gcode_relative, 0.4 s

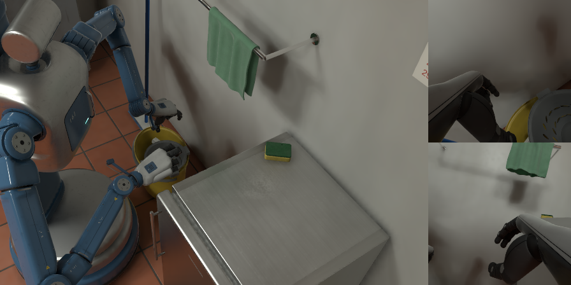R 461 113 696, 17 73 -67, 65 43 63, 52, tips 21 30 177, 34 103 178, 9 103 178, -14 57 94, -30 55 84. L 328 564 404, -2 24 -97, -68 -71 -16, 73, tips 22 -1 177, 21 -129 178, 9 -62 105, -14 -57 94, -30 -55 85. Camera 846 -1044 2176, -11 65 -75, 98 22 4

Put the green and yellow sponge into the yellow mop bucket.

T1 G91 G1 X0.0 Y0.0 Z0.0 A0.0 B0.0 C0.0 S52.1
T2 G91 G1 X75.5 Y-19.4 Z53.5 A4.8 B-5.9 C-14.5 S58.5
T2 M100 (thumb) 0.0 -6.9 0.1
T2 M100 (index) 0.0 7.1 -0.2
